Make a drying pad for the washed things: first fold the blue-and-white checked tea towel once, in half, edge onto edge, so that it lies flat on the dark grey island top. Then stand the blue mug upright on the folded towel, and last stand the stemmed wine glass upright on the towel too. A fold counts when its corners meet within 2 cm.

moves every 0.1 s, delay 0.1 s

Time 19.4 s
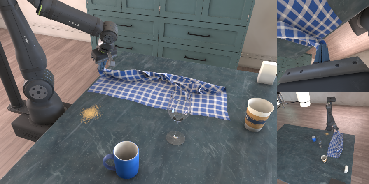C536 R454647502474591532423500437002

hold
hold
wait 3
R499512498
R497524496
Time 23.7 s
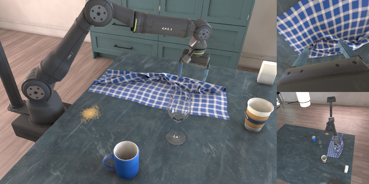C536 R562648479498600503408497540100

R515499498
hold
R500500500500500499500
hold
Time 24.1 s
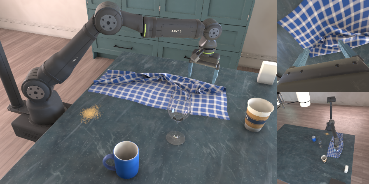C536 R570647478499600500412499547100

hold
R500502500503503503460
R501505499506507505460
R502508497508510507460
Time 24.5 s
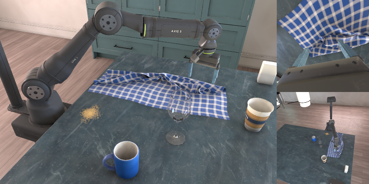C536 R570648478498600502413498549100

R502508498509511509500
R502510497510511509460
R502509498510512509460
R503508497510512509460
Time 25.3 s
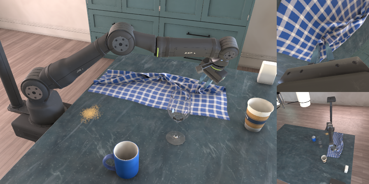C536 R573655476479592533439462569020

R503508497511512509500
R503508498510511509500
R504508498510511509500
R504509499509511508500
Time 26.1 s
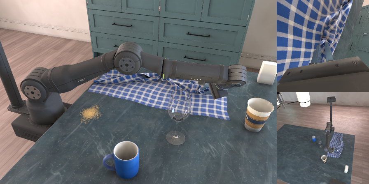C536 R575663475475574563472433569016

R500503501
hold
hold
R500501502
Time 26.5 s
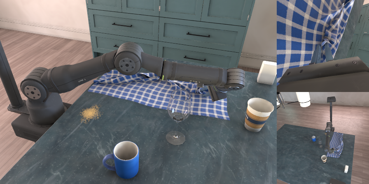C536 R575665476475573563473432568016

R500502504
R499501505
R498500505
R498499505
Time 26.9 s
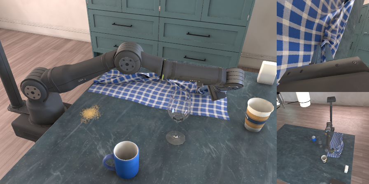C536 R574666478475574563473432569016

R498498504
hold
hold
R500500500501500500492
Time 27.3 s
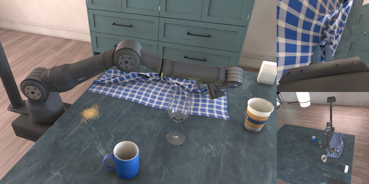C536 R574665479475574563473432568016

R500500500501500500484
hold
hold
hold
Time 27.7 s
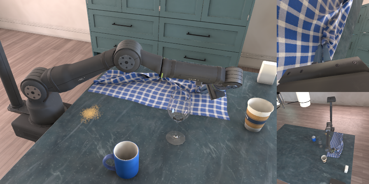C536 R574665479475573564473432568001

hold
R500499500
R500493499
R501487498
R501485497
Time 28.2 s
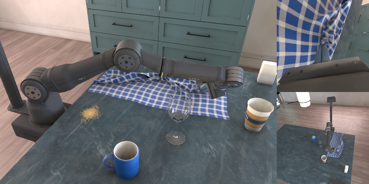C536 R574663479475573564473432568001

R501487498
R500492499
R500497500
hold
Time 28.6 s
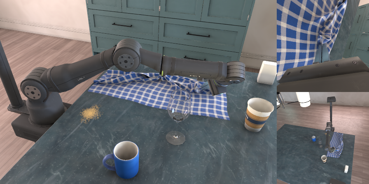C536 R574659478475573564473432568001

hold
R501493502497495494500
R503486504495491486500
R504481505493488482500
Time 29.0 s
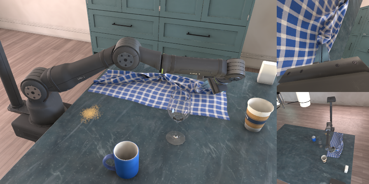C536 R575657479477576560466436568001

R504479504492485479500
R505477506491483479500
R505478505491483480500
R507478505491482480500
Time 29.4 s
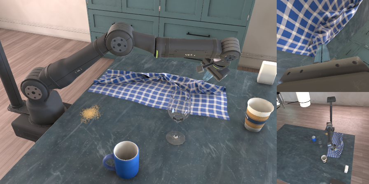C536 R577648481490588547435459563001

R507477505491481481500
R508478505491481483500
R509477505491480483500
R511478504490480483500
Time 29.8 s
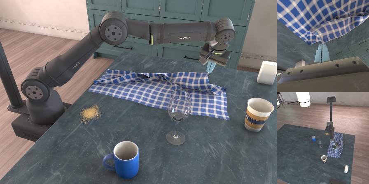C536 R580638483504594533411488545001

R511477504490480484500
R511479504489479485500
R512480502489479485500
R512480502489478486500
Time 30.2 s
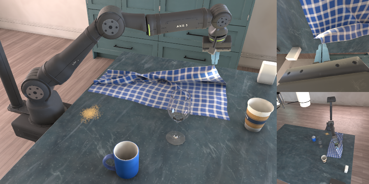C536 R585629484517596521402514515001

R511482501488478487500
R511483499487478488500
R511484497487478489500
R510487493487479490500
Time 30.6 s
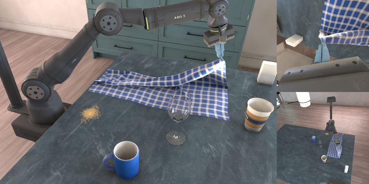C536 R589621484530595512408532478001

R509489490486478491500
R507495484485478493500
R505500478484478494500
R502505471483478495500
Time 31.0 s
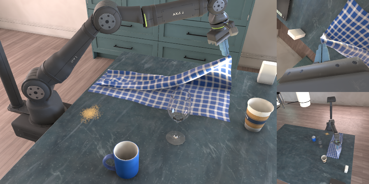C536 R593617479539592503425533443001

R500511466483478497500
R498517463483479499500
R497520464483479500500
R498522467483478501500
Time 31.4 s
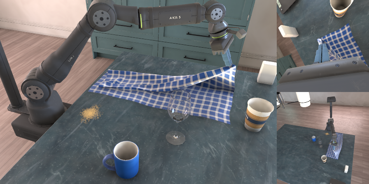C536 R593623464542590493449517415001

R498523468483478503500
R499524472482479504500
R500525474482479505500
R501528476483479506500
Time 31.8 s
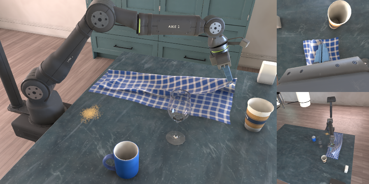C536 R592633451542589483480491402001

R501530478484480506500
R500534480483480507500
R500537480483481508500
R500534484487484508500
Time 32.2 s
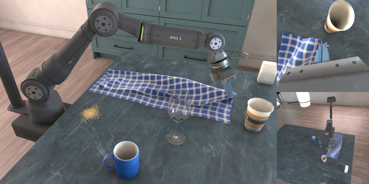C536 R592647441539588473513466407001

R499526488491489506500
R499516494494494503500
hold
hold
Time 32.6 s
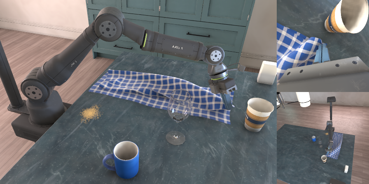C536 R592657437537587468528457414001

hold
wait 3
R499506492498497502500
R497512485496495503500
R496515484496495503500
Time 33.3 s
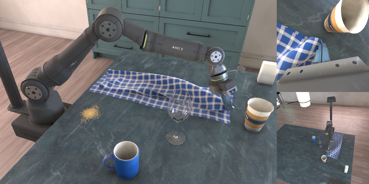C536 R592658435537587467531455416001

R497514486496495503500
R498513487496495503500
R498511490496496502500
hold
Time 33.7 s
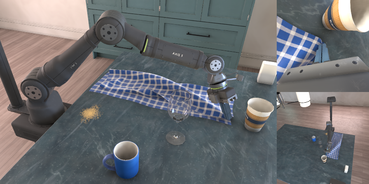C536 R590664429535587465539452421001

R500502499
hold
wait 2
R496501498
R493501495500500501515
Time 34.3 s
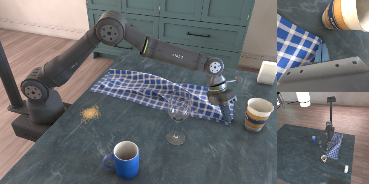C536 R590665428535586464540451422001

R495500496
R499500499500500500500
hold
hold
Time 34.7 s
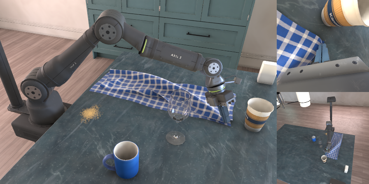C536 R588665427535587464540452422009

hold
hold
R504500496
R508500492
R511501490
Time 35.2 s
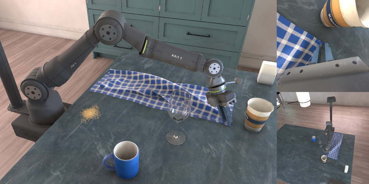C536 R589665426535587464540452422016

R510498491
R502486496
R493472504
R483471517501500501500
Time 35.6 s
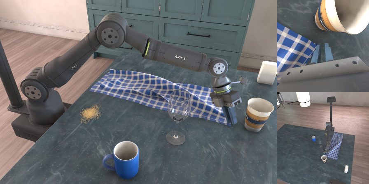C536 R591661423535587464540451422016

R474477528503501502500
R468483537504501503500
R467488541504501504500
R465490542503501504500
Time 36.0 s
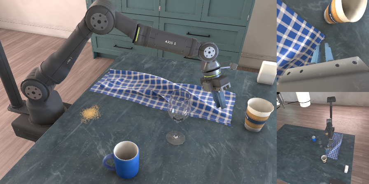C536 R580652436532589467541456420016

R464491541504501504500
R462492540504501504500
R460494538504501504528
R456495535504501504500
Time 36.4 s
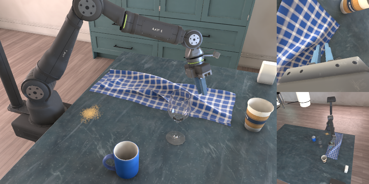C536 R564648454527592472542462417016

R454497531505501505500
R452498528505501505500
R449499525504501504500
R449500522504501504500
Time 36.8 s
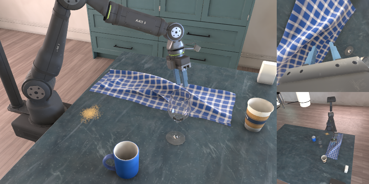C536 R544647467521595477542470415044

R448501521504501504500
R449502520504501504500
R449502520504500504500
R447502520505501504500
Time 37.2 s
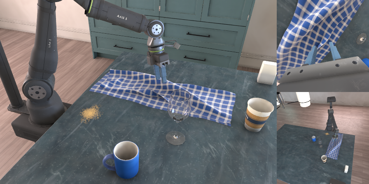C536 R522647477516597482543477413044

R448501520504501504500
R447501520504501505500
R448501520504501505500
R448501520505501504500
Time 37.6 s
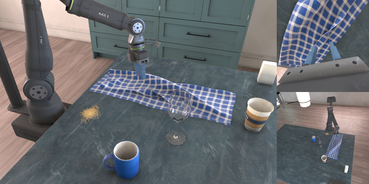C536 R500648485511599488543485411044

R448501520504501504500
R449501520504501504500
R449501520504501504500
R448501520504501504500
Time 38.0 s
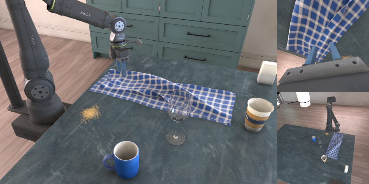C536 R477648494506600494542492410044

R450501520504501504500
R458501516504500504500
R471501511503500503500
R484501507
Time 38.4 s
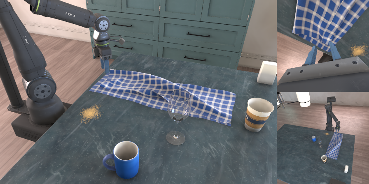C536 R458649502501600499542498409044

R495500503
hold
hold
R500504500496498498474
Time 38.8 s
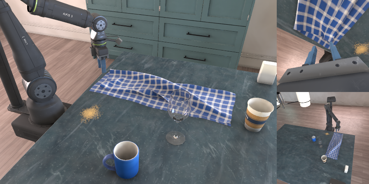C536 R455649503501600500541499409044

R499508500491495495500
R499511501488493492500
R499512500486493491500
R499513500485493491500
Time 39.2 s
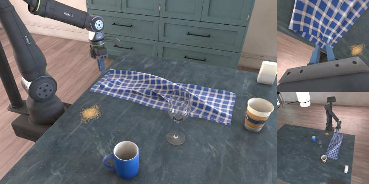C536 R455653503509599486547483414018

R499512500486493491500
R499512501486493490500
R499512501486492490500
R500512500487493492500
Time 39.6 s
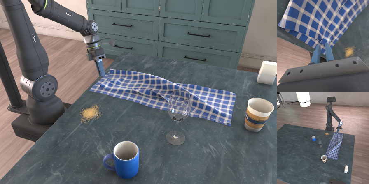C536 R455658503525591467552458425018

R500513499489495494500
R502515498494497496500
R503516496497498498500
R502510496
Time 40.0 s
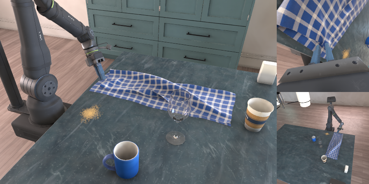C536 R455664503535583457553444436018

R501503499
hold
R500500500
hold
R500501499504500503500
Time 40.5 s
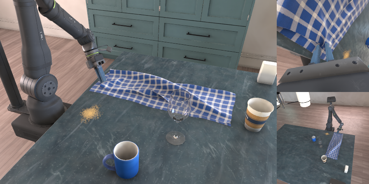C536 R455666502535583457553444436018

R500502498507500505500
R501502497505500504500
R502501497
R503500496
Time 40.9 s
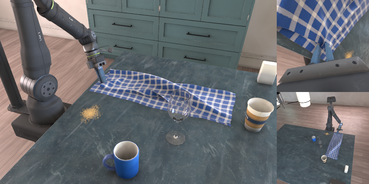C536 R456667501531587462555451433018

R502499497498500498500
R501497498493500494500
R501495498488500490500
R502495498487500489500
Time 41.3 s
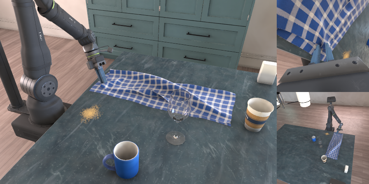C536 R456666500536582456552443436018

R502495498487500490500
R503496498489500491500
R503497498491500492500
R502498499494500495500
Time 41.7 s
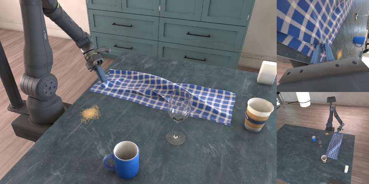C536 R457664499547567443543426448018

hold
hold
hold
R496501504500498501500
R492502507500496502500
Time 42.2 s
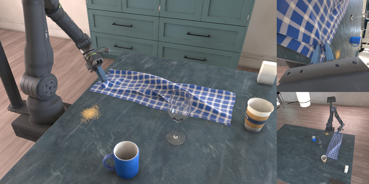C536 R458663499549564441541423451018

R493502505498491504500
R496501501496486506500
R498500499494484506500
R499500498494484505500
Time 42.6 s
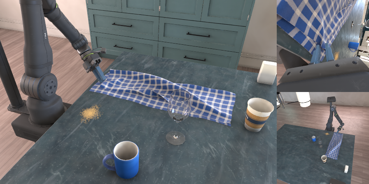C536 R455664500553565446553425461018

R499500498494483505500
R498500497494484506500
R498500498494484506500
R499500498494483506500
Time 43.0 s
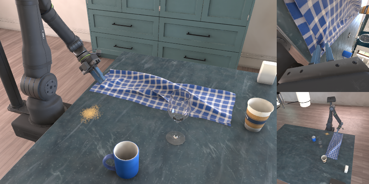C536 R454664500560565454566427483018

R498500498494484506500
R498500499495486505500
R499500499497491503500
hold
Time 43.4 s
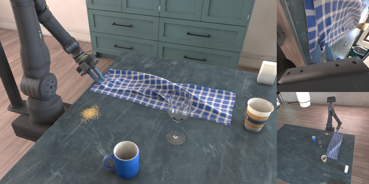C536 R454664499564567463573432505018

hold
hold
R499501495505506497500
R499501491510511494500
R499501490512512493500
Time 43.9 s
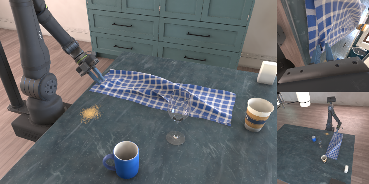C536 R454664498564567463572431501018

R500500492511511494500
R502500495507507496500
R503500497
R504500498
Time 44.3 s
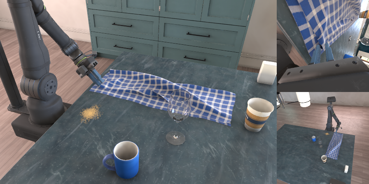C536 R454664495565567463565426480018

R504499498
R505498499
R505497500
R505497503499499501500
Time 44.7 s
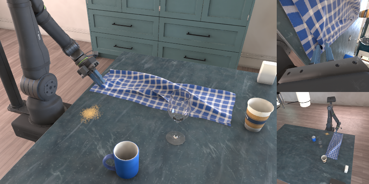C536 R456664494565567463564426479018

R505497506497497501500
R505498508497497501500
R504499508497497502500
R503499505
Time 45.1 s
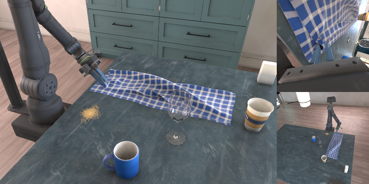C536 R458663496565567463566427484018

hold
hold
hold
R500501500502501506500
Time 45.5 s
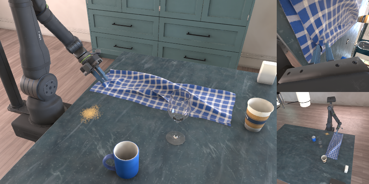C536 R459663497564567463567427486018

R500501499504503513500
R501501499505503516500
R501501500506503516500
R500501500506503516500
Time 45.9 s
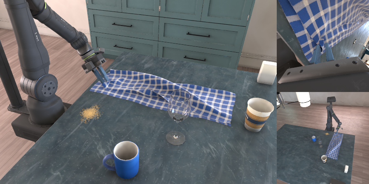C536 R459663497550580466579442479018

R500501500505503515500
R500502500505503515500
R500502500505503515500
R500501499505503516500
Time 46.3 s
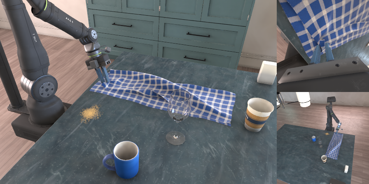C536 R459664497528592471589464471018

R500501499505503516500
R501501500505503515500
R501501501505503514500
R500501501503502509500
